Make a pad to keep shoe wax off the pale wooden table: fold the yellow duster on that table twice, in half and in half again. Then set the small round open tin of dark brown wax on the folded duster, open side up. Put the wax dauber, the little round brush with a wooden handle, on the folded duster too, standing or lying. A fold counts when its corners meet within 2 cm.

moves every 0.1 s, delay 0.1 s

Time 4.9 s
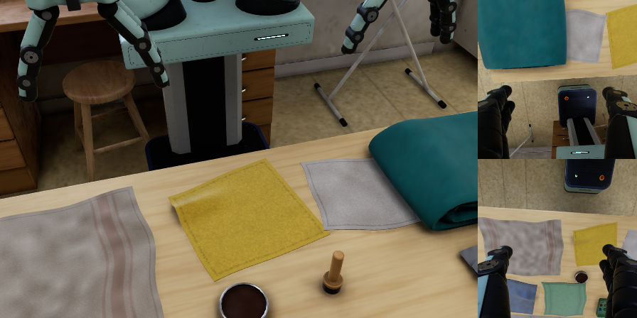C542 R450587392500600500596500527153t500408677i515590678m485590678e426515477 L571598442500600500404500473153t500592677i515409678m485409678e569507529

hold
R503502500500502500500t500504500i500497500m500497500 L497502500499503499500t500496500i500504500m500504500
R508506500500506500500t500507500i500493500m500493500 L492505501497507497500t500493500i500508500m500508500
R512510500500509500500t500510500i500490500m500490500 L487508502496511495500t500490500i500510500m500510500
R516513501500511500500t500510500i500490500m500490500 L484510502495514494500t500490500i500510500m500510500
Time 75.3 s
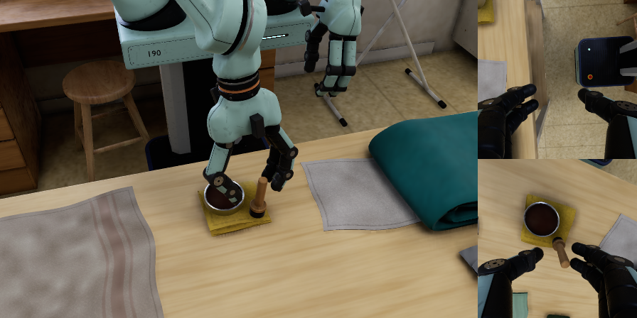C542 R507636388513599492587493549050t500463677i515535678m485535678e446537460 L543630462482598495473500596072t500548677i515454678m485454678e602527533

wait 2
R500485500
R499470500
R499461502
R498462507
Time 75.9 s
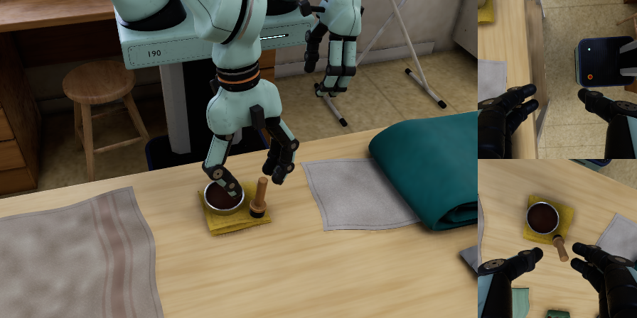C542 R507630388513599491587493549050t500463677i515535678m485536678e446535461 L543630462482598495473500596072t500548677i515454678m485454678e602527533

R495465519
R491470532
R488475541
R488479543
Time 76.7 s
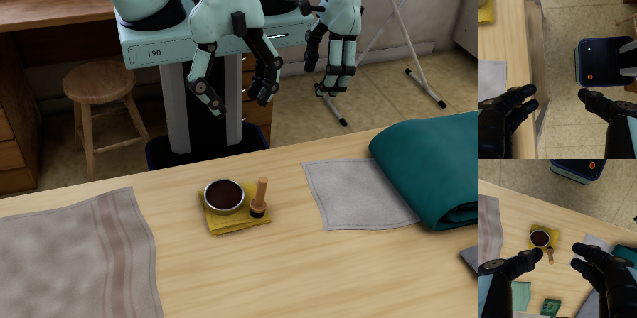C542 R500608411513599491587493549050t500463677i515535678m485536678e433513479 L543630462482598495473500596072t500548677i515454678m485454678e602527533

hold
hold
hold
hold
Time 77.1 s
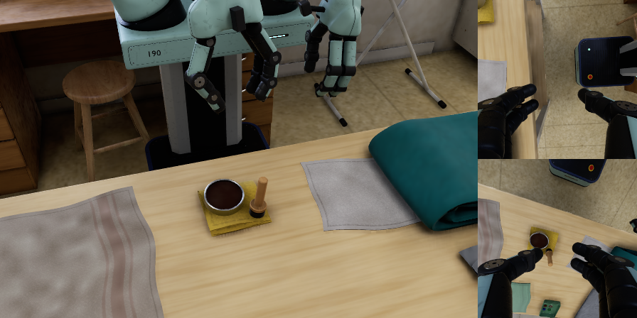C542 R500607412513599491587493549050t500463677i515535678m485536678e433513480 L543630462482598495473500596072t500548677i515454678m485454678e602527533

hold
hold
hold
hold
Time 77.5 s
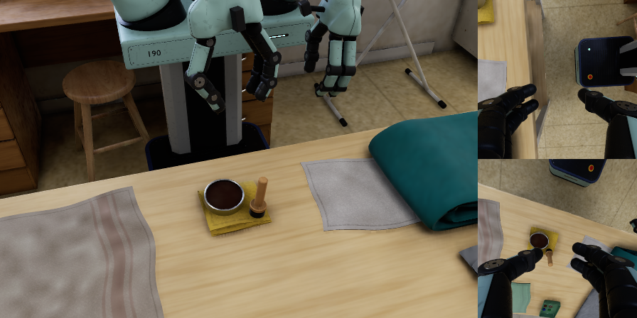C542 R500607412513599492587493549050t500463677i515535678m485536678e433513480 L543630462482598495473500596072t500548677i515454678m485454678e602527533

hold
hold
hold
hold
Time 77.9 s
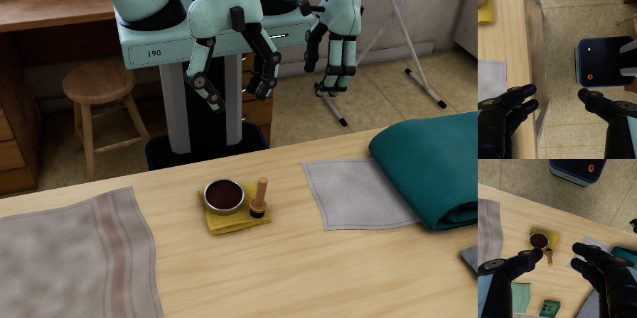C542 R500607412513599492587493549050t500463677i515535678m485536678e433513480 L543630462482598495473500596072t500548677i515454678m485454678e602527533

done
